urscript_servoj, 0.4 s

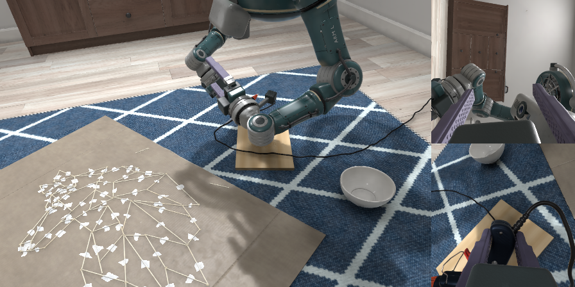R joints 10 20 -52 93 65 -84 -59, 107 10 191, -51 48 -71, 85 36 -38, 30. L joints -24 20 13 98 127 -88 -1, 215 116 393, 25 -94 22, 13 26 96, 80. Torso joints 5. Camera 368 902 766, -14 -79 -60, -97 23 -7
servoj([0.1787, 0.3446, -0.9113, 1.6294, 1.1365, -1.4628, -1.0372]) # right
rq_move(159) # right
servoj([-0.4257, 0.3453, 0.2314, 1.7167, 2.2191, -1.5297, -0.0237]) # left
rq_move(0) # left
set_torso([0.005])

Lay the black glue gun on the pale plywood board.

servoj([0.1626, 0.3253, -1.0998, 1.6980, 0.8918, -1.4263, -1.0968]) # right
rq_move(254) # right
servoj([-0.4272, 0.3446, 0.2313, 1.7177, 2.2188, -1.5295, -0.0243]) # left
